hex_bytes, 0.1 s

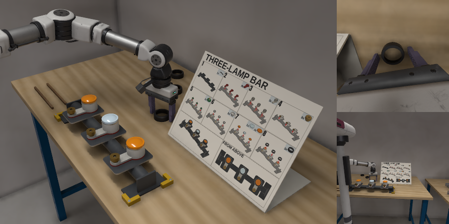R -28 696 1070, 0 100 -1, -78 1 63, 78. Base. Camera 711, 0 54 84, 100 1 0

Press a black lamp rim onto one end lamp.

800800800800800800A75800800800
